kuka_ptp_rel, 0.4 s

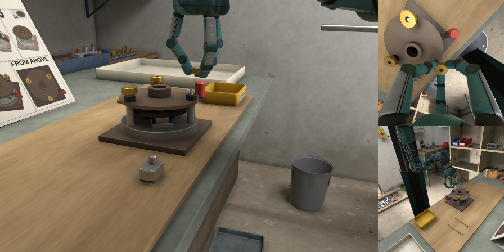R joints -38 1 119 -7 -80 -170, 367 209 144, 0 0 -100, -89 -45 0, 22, tips 0 -18 152, 17 10 152, -17 10 152. Torso joints 842. Base. Camera 21 681 237, 58 -74 -34, -78 -62 2

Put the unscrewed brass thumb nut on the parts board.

PTP_REL {A1 10.68, A2 -4.25, A3 5.05, A4 -1.35, A5 -1.20, A6 1.50}
GRIP(7.3)
